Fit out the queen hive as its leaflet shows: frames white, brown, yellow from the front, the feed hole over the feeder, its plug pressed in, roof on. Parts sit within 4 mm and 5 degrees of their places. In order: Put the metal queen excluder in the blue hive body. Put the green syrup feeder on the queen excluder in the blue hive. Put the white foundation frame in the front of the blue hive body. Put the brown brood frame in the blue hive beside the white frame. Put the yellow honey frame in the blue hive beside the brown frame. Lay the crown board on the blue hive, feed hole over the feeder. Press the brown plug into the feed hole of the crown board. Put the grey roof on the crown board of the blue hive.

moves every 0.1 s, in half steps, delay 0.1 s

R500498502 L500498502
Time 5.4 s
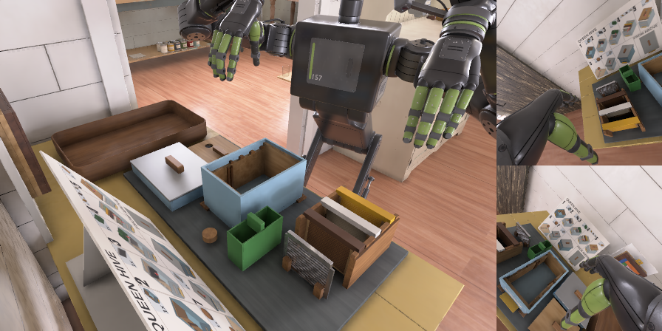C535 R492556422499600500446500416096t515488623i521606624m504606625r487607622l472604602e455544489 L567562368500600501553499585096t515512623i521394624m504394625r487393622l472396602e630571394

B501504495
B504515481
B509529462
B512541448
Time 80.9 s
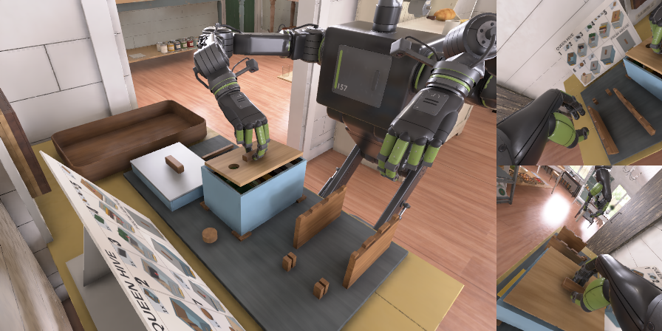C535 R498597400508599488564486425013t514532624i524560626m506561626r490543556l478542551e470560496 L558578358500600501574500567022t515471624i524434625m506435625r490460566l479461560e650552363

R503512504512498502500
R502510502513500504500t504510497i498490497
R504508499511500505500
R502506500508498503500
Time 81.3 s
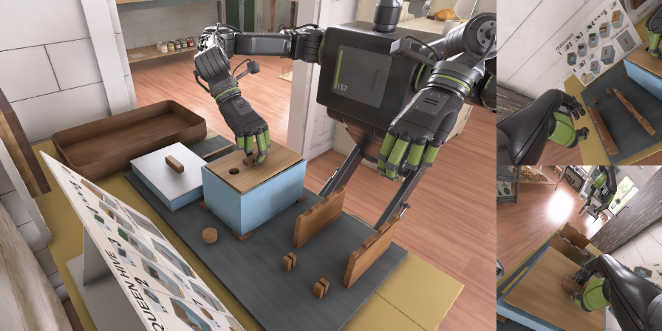C535 R498599400506600496564493424013t514532624i524560626m506561626r490543556l478542551e472559492 L558578358500600501574500567022t515471624i524434625m506435625r490460566l479461560e650552363

R502504500
R500502502502500502500
hold
hold
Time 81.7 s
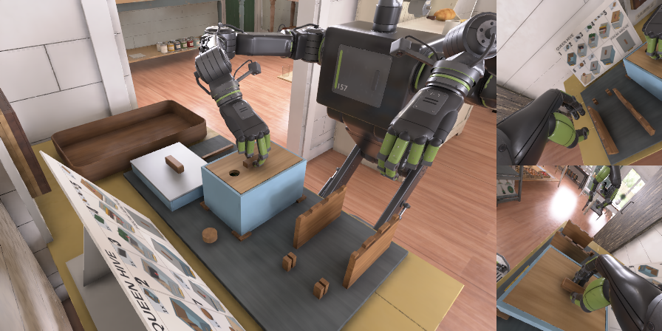C535 R498601399505600500565497424013t515531625i524559626m506560625r490543556l478542551e473559490 L558578358500600500574500567022t515471624i524434625m506435625r490460566l479461560e650552363

Rt502509498i499494498m500497499
Rt501503499i500498499m500499499
Rt500499500i500501500m500501500
Rt500497500i500503500m500503500
Rt500495500i500505500m500505500
Ri500507500m500506500r500498503l500499504
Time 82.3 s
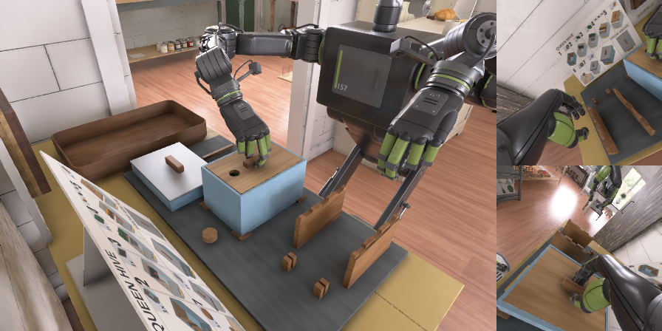C535 R498601399504600500565497424019t515528625i524561626m506562625r490543556l478542551e473559489 L558578358500600501574500567022t515471624i524434625m506435625r490460566l479461560e650552363

R500500502t500499500i500505500m500504500r500497504l500499503
Rr500498506l501498505
Rl500500503
Rt500501500l500500503
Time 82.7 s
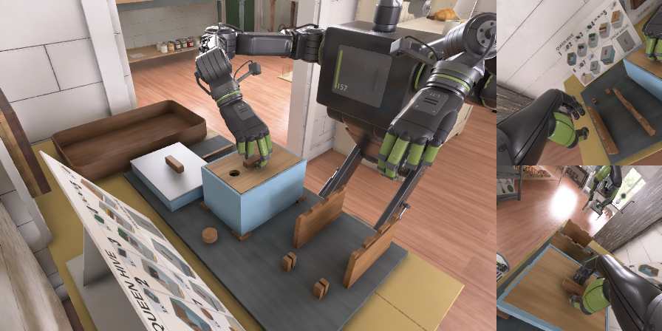C535 R498601399504600500565497424026t515526625i524567626m506567625r490540562l478540555e473559489 L558578358500600501574500567022t515471624i524434625m506435625r490460566l479461560e650552363

Rr500500502l500500502
Rr500500502
Rr500500502l501500501
R501494504r500500502l501500501 Lt500507500i500494500m500494500
R501482504500506500500i500499500 Lt500512500i500489500m500488500
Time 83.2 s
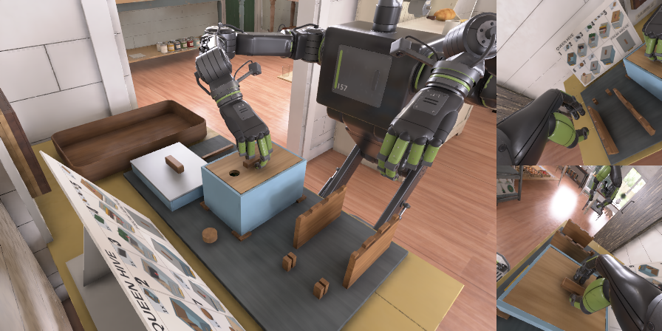C535 R498601399504600500565497424025t515527625i524567626m506567625r490540565l479540558e473559489 L558578358500600501574500567022t515472624i524434625m506434625r490460566l479461560e650552363

R499468504500514500500l500499501 Li500490500
R493456511500524500500
R488452518500532500500e495458537 L497498504
R479452527500536502500 L477502507500508500500
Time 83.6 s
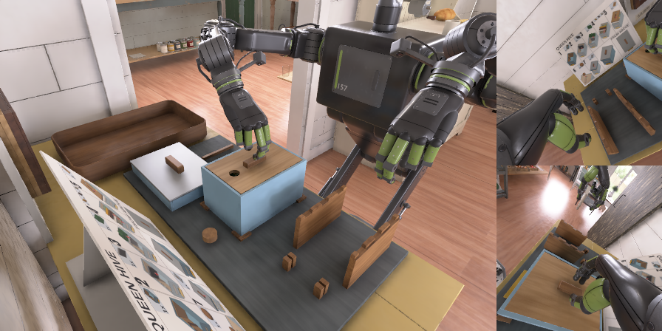C535 R497594400504600500554497416025t515527625i524566626m506567625r490540566l479539559e472555492 L558578358500600501574500567045t515483624i524423625m506423625r490460566l479461560e650552363

R472456534500538502500 L451506508500518500500
R467464539500538500500 L424512508500526500500
R465472541500538500500 L407516510500532502500e431484485
R465478543500538502500 L399518513500534502500
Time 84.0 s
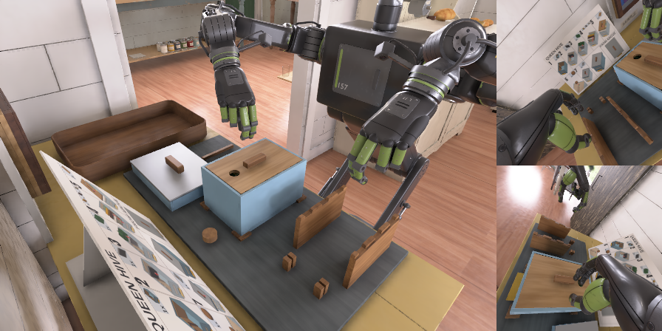C535 R491585407503600499528498404025t515527625i524566626m506567625r490540566l479539559e471547503 L546581360500600501583499555046t515483624i524423625m506423625r490460566l479461560e642550360

R466480545500538502500 L395518516498536502500
R464484545502536502500e503478550 L393518514498536502500
R462488547502536502500e505480550 L391518512501538504500
R460490548500538502500e505488550 L393520512501538504500
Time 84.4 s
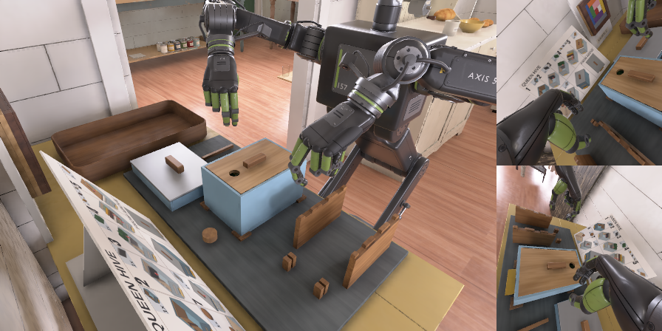C535 R483582416502600499500499400025t515527625i524566626m506567625r490540566l479539559e471542514 L523585362500600501595500531046t515483624i524423625m506423625r490460566l479461560e624548358

R460492548502538500500e506490546 L395524512499538504500
R462494545502536500500 L398526509499536504500
R464494545502538502500 L400532509500536502500
R464496547500538502500 L403540511500538502500
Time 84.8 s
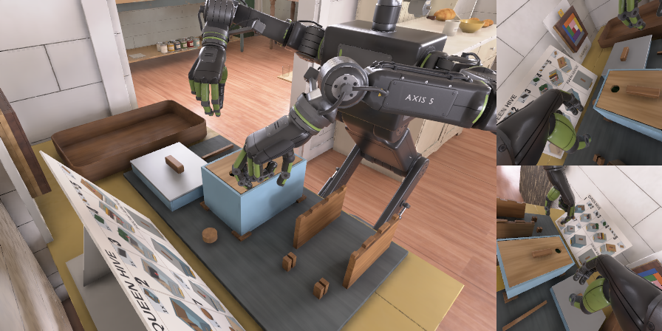C535 R474581426501600499472499404025t515527625i524566626m506567625r490540566l479539559e472540525 L500591364499600502600501503046t515483624i524423625m506423625r490460566l479461560e603552359

R464498547500536502500 L407548510499538504500
R466498545502536502500 L414560509499536504500
R465496543502538502500 L426572508498536502500
R465496543502538502500e507494523 L450584505498534502500
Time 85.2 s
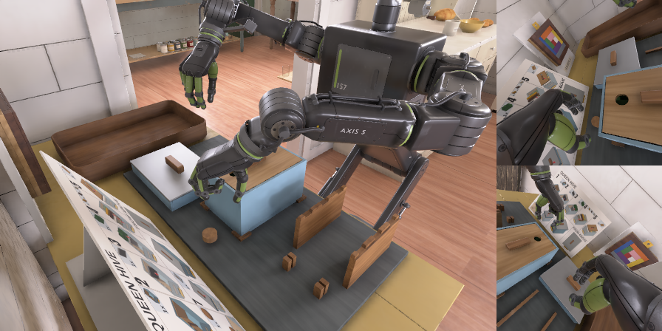C535 R466581436500600499446499416025t515527625i524566626m506567625r490540566l479539559e474540533 L480603366499600502597502475046t515483624i524423625m506423625r490460566l479461560e580561366

R467496541502534502500e507494521 L472586504501532504500
R474494534502528502500 L490570501501524504500
R481496525502522502500 L500552500498516502500
R492498513500512502500 L504524499
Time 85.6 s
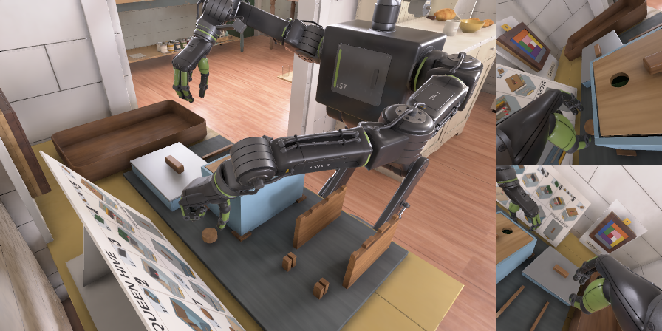C535 R459580444500600500427500431025t515527625i524566626m506567625r490540566l479539559e475540538 L473620367498600503589503455046t515483624i524423625m506423625r490460566l479461560e567572376

R499498504500504500500 L504506501500502500500
hold
R504498499
hold
hold
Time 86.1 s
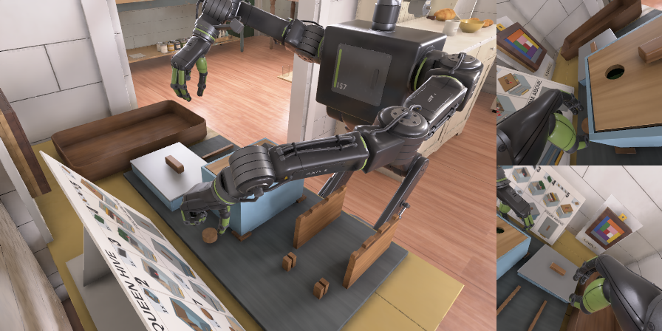C535 R458581445500600500425500434025t515527625i524566626m506567625r490540566l479539559e475540539 L474622367498600502589503454046t515483624i524423625m506423625r490460566l479461560e565573378

R504498497 L504496499
R506496497 L504496497
R506496497
hold
hold
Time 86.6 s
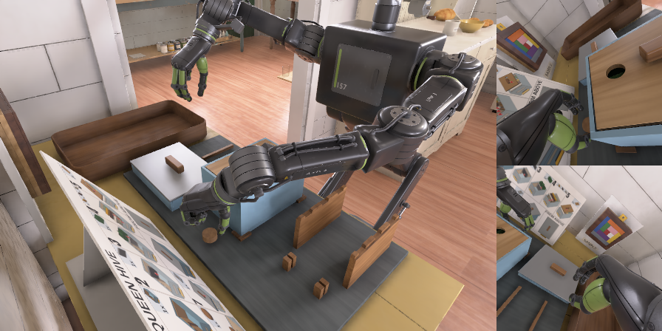C535 R458580445500600500425500434025t515527625i524566626m506567625r490540566l479539559e475540539 L474622367498600502589503454046t515483624i524423625m506423625r490460566l479461560e565573378

L504510501
L504524501
L504528501
L504524501
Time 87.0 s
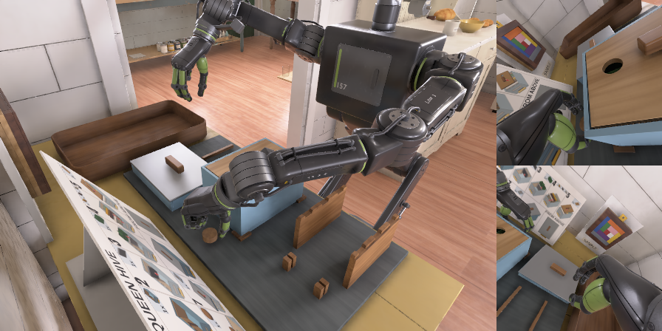C535 R458580445500600500425500434025t515527625i524566626m506567625r490540566l479539559e475540538 L474626367498600502589503454046t515483624i524423625m506423625r490460566l479461560e565575378

L502516502
L502506500
L504500499
hold
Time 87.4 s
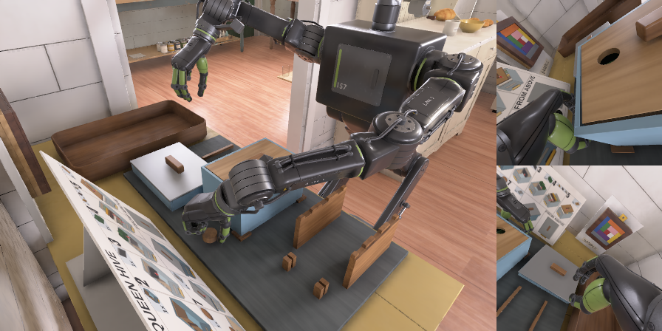C535 R458581445500600500425500434025t515527625i524566626m506567625r490540566l479539559e475540538 L474629367498600502589503454046t515483624i524423625m506423625r490460566l479461560e564577379

hold
L504498501
hold
hold
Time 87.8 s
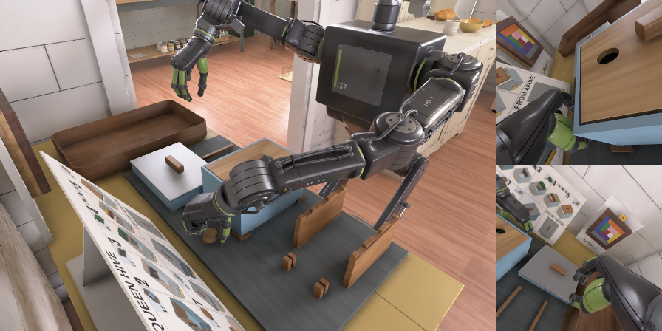C535 R458580445500600500425500434025t515527625i524566626m506567625r490540566l479539559e475540538 L474629367498600502589503454046t515483624i524423625m506423625r490460566l479461560e565577379

Lt500494500i500505500m500504500
hold
Lt500495500i500504500m500504500
Lt500496500i500504500m500504500
Lt500496500i500504500m500504500
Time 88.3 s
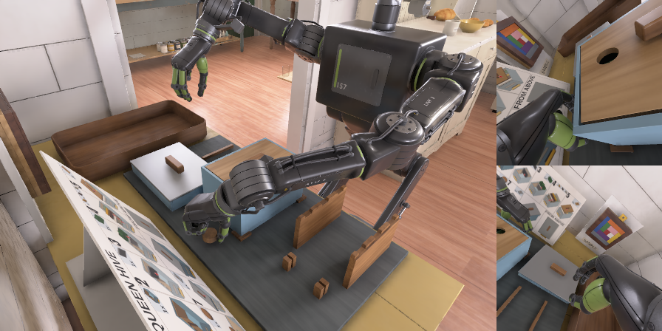C535 R458580445500600500425500434025t515527625i524566626m506567625r490540566l479539559e475540538 L474629367498600502589503454036t515478624i524428625m506427625r490460566l479461560e565577379

Lt500496500i500504500m500504500
Lt500496500i500504500m500504500
Lt500501500i500499500m500504500
Lt500499500i500501500m500499500
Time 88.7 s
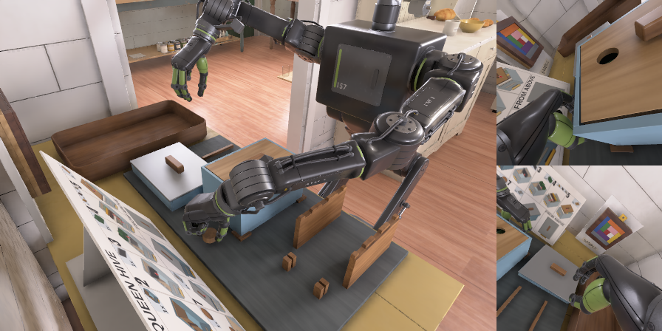C535 R458580445500600500425500434025t515527625i524566626m506567625r490540566l479539559e475540538 L474629367498600502589503454028t515475625i524432626m506432625r490460566l479461560e565577379

Lt501494499i500503500m500501500l500500499
Lt501489498i499505499m500502499r500500497l500500497
Lt500493498i499503499
Lt500493498i499504499m500503499r500500497l501500497
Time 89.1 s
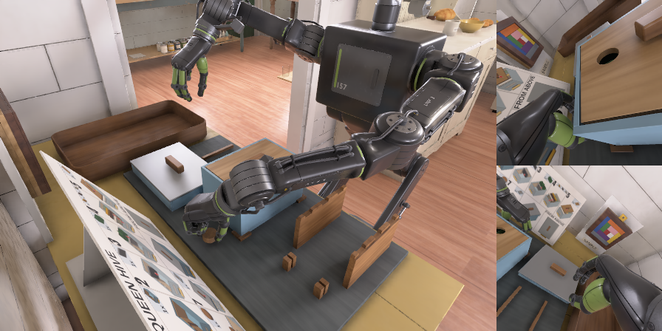C535 R458580445500600500425500434025t515527625i524566626m506567625r490540566l479539559e475540538 L474629367498600502589503454027t515473625i524432626m506432625r490460564l479461558e565577379

L502494500t501492498i500505499r500500497l501499498
L504480501l501499498
L504460501500498502500m500504499r500500497l500500498
L504436499500490502500i499505499l500500498e519468479
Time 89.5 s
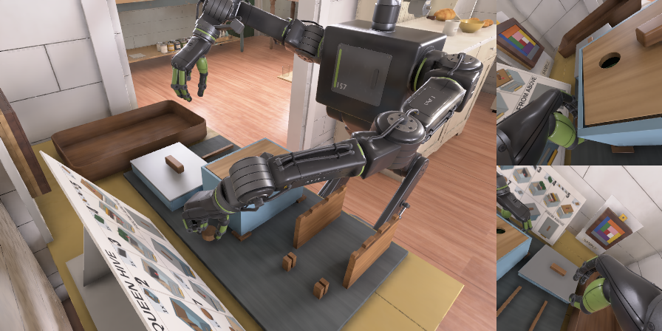C535 R458581445500600500425500434025t515527625i524566626m506567625r490540566l479539559e475540538 L474626367498600502589503454026t515473624i524432625m506432625r490460561l479460555e565576379

L504414503500484500500r500499497l500500498e523454477
Re500500498 L512402515500480500500t501491498l500499498e531444472
L518400526500478500500r500499498l500499498
L528410543500476500500t501490498i499506499r500499499
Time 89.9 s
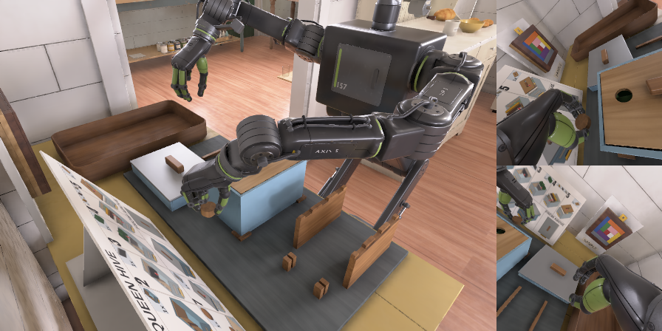C535 R458581445500600500425500434025t515527625i524566626m506567625r490540566l479539559e475539539 L475608369497600502594503465026t515473624i524432625m506432625r490459558l478459552e571567373

L538426562500478500500t501489497m500505498l500499499
L548448574502478500500r499499499
L550472576502480500500i499506498r499499499e542458482
L538496558502486500500r500498499
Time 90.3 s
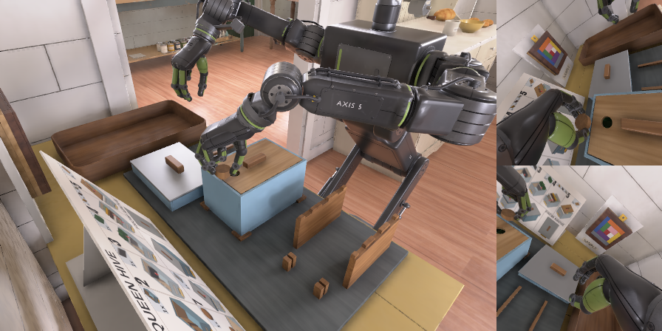C535 R458580445500600500425500434025t515527625i524566626m506567625r490540566l479539559e475540539 L483594382496600501598504482026t515473624i524432626m506432625r490458556l478458551e582556366

L523512537
L511512519
L505506505
hold
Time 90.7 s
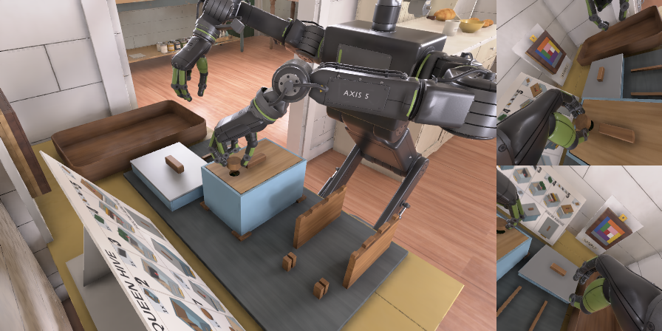C535 R458580445500600500425500434025t515527625i524566626m506567625r490540566l479539559e475540538 L487596389497600501599504486026t515473624i524432625m506433625r490457556l478458551e586553364

L504496499500500500500
L504498501
L502506502502500498500
L502512500
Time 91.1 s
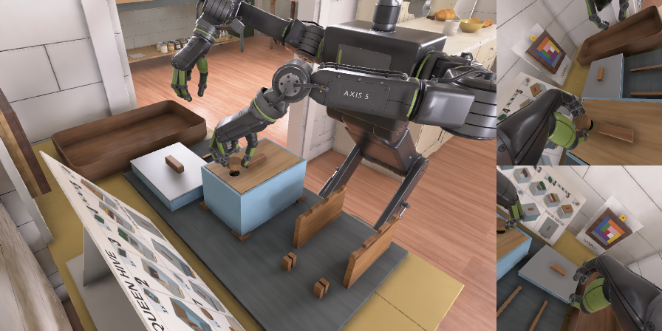C535 R458580445500600500425500434025t515527625i524566626m506567625r490540566l479539559e475540538 L487596389497600501599503486026t515473624i524432625m506433625r490457556l478458551e586553364

L502514500
L504514499
L504512499
L504510499
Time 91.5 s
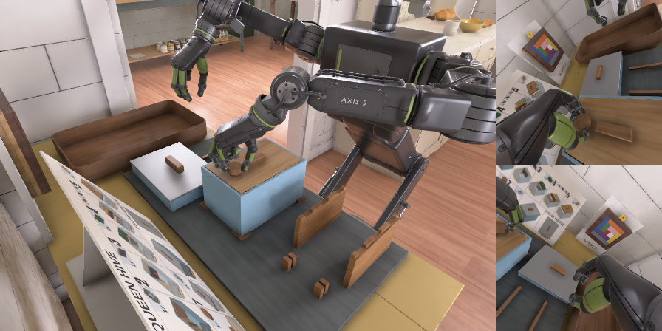C535 R458581445500600500425500434025t515527625i524566626m506567625r490540566l479539559e475540538 L487600389498600502599502486026t515473624i524432625m506433625r490457556l478458551e586554364

L502508500
L502506500
L504506499
hold
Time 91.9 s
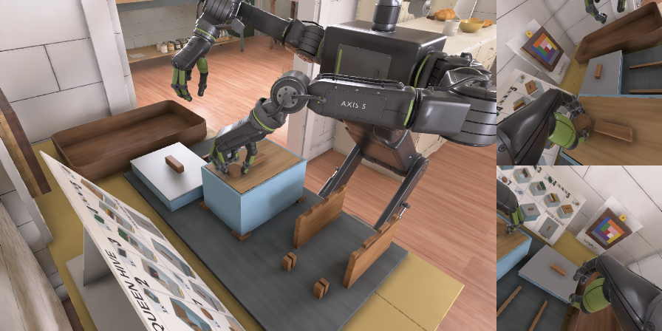C535 R458580445500600500425500434025t515527625i524566626m506567625r490540566l479539559e475540538 L487601389497600502599503486025t515473624i524432625m506433624r490457556l478458551e586556364

hold
L504500499
L504494499
L502490500
L502488500
hold
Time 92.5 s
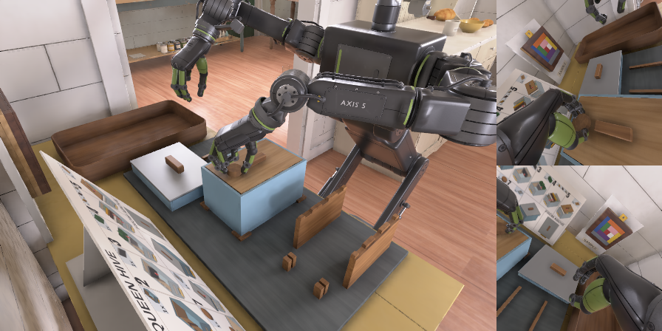C535 R458581445500600500425500434025t515527625i524566626m506567625r490540566l479539559e475540538 L487601389498600502599502486026t515473624i524432625m506433624r490457556l478458551e586555364

hold
hold
L502502500
L502506502
L504506501
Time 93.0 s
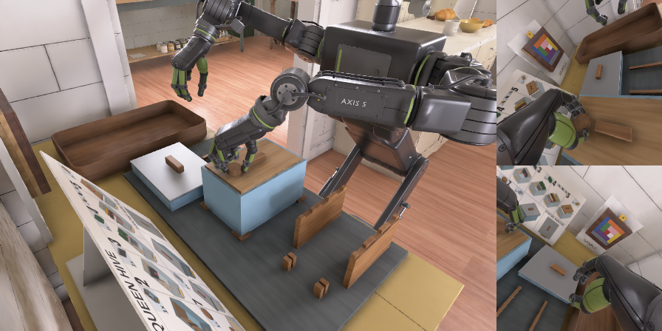C535 R458580445500600500425500434025t515527625i524566626m506567625r490540566l479539559e475540538 L487600389498600502599503486026t515473624i524432625m506433624r490457556l478458551e586555364

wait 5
L504500499
hold
hold
Lt501495499i499503499m500502499
Lt500501500i500501500m500501500
Lt500502500i500498500m500498500
L502500500t500504500i500496500m500496500
Lt500504500i500496500m500496500
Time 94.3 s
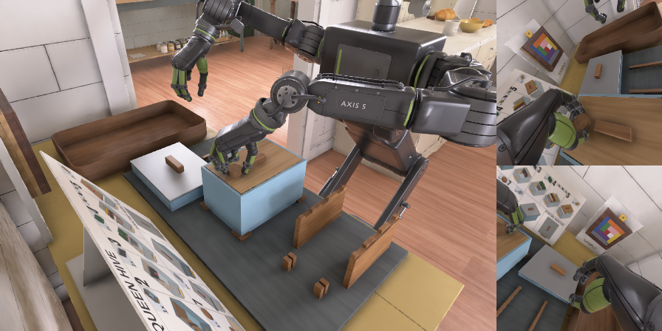C535 R458580445500600500425500434025t515527625i524566626m506567625r490540566l479539559e475540538 L487601389498600502599503486028t515475624i524431625m506431625r490457556l478458551e586556364

Lm500498500
hold
Lt500503500
hold
Lt500503501
Lt500503501
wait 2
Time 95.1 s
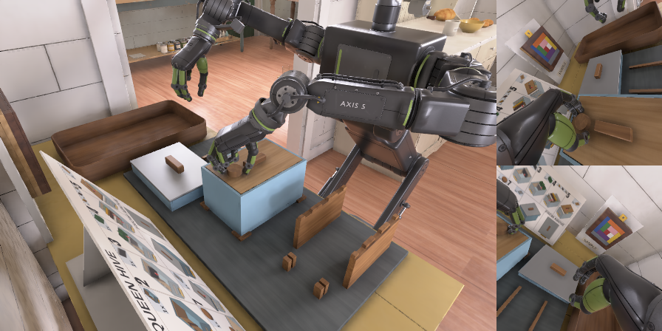C535 R458580445500600500425500434025t515527625i524566626m506567625r490540566l479539559e475540538 L487601389498600502599502486035t515478624i524427625m506428625r490457556l478458551e586556364

Rt500496500i500504500m500503500 L510476499500492500500
L519452493500486500500e516468498
L546440482500478500500m500499500r500501502l500501501e541456491
Rt500499500 L575446470500472498500r500502506l501502505e566458483
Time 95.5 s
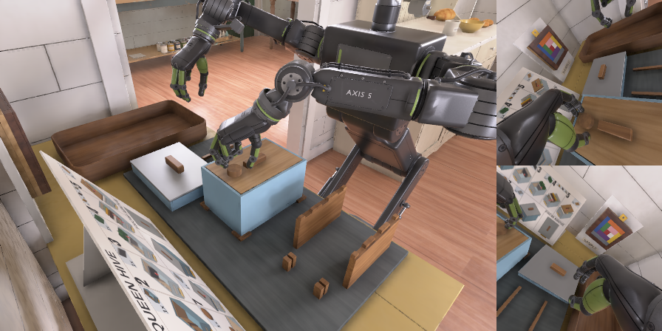C535 R458580445500600500425500434031t515523625i524570626m506570625r490540566l479539559e475540538 L490595388498600502600502493037t515480624i524427625m506428625r490457556l478458551e587552364

L592460462500468500500i500499500m500499501r500501504l500501503
R502500498 L599472459500468500500r500503504l501502503
R494514485500500502500 L603480456500468498500r500502504l501502503
R482530468 L603482456500466498500
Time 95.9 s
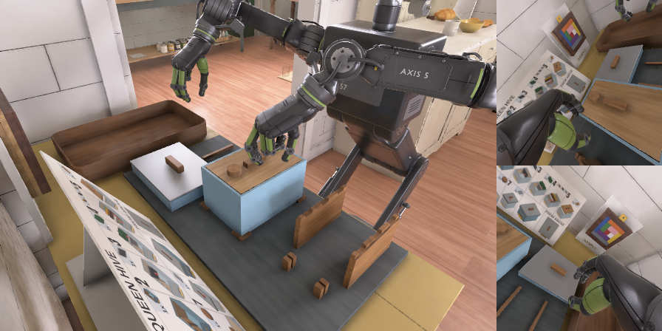C535 R458581444499600500425500434032t515523625i524570626m506570625r490540566l479539559e475540538 L509587380498600501599502517039t515480624i524426625m506427625r490460562l479461555e605546360

R470546454498500502500 L603482456502466498500e595492498
R464558442497500504500 L601482456501466496500r500500502l500500501
R464568440497500504500 L601480458499468496500l500500501
R464574442497500504500e486522441 L601478458500468498500
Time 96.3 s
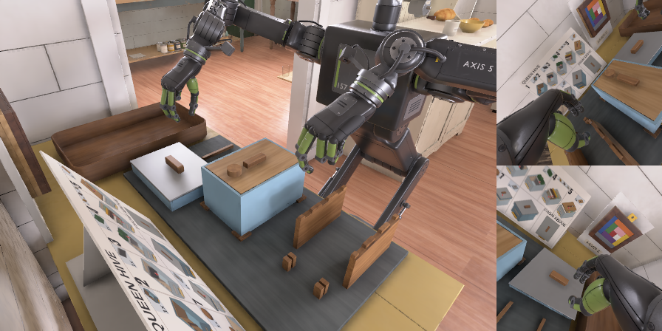C535 R451592433497600499425498434032t515523625i524570626m506570625r490540566l479539559e472542530 L532584370499600501591501542039t515480624i524426625m506427626r490460565l479462558e626545359

R469576452497500504500e489524449 L600478461500468498500r500499501l500499501
R477576465497500504500e491530459 L596478461500468498500
R485566480e492528473 L580482467499474496500
R493548493 L561486476499480496500
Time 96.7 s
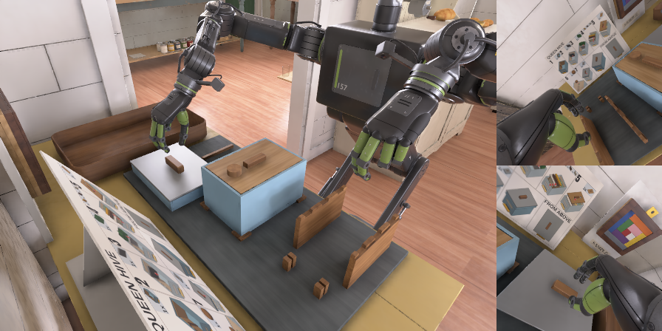C535 R445609424495600498425495434032t515523625i524570626m506570625r490540566l479539559e470547518 L552580361498600501578501562039t515480624i524426625m506427626r490460566l479461559e645549361

R498522500 L533490488500490498500
R500508502 L512494496
R500498502
hold
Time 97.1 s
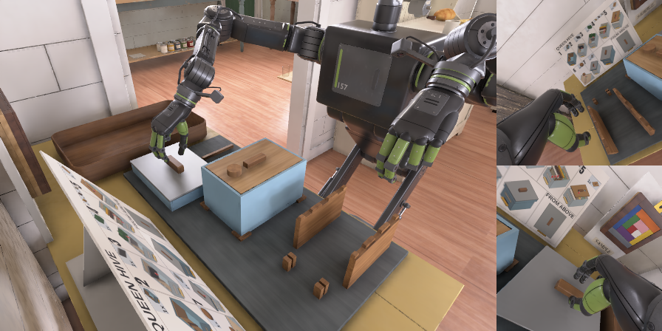C535 R444614423495600498425495434032t515523625i524570626m506570625r490540566l479539559e469550516 L559578358499600501574500567039t515480624i524426625m506427626r490460566l479461559e651551363

hold
hold
L501498504
R499498504 L499498504
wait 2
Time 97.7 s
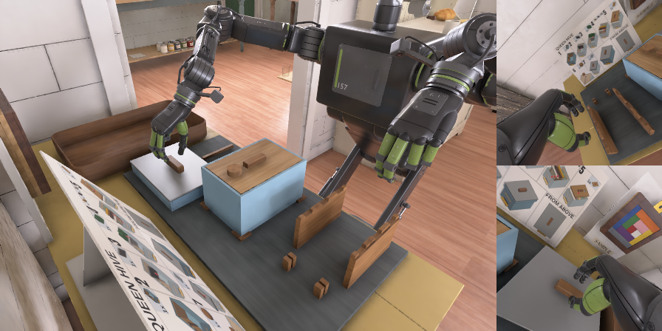C535 R444614423495600497425494434032t515523625i524570626m506570625r490540566l479539559e469550517 L558579359500600501574500567039t515480624i524426625m506427626r490459566l479461559e650551363

hold
R500510502
R502522502
R502526502
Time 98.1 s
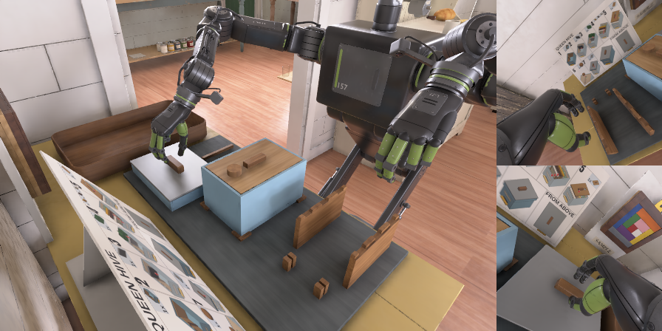C535 R444616423495600498425495434032t515523625i524570626m506570625r490540566l479539559e469551517 L558579359500600501574500567039t515480624i524426625m506427626r490459566l479461559e650551363

R502522502
R500514502
R500508502
R500502502
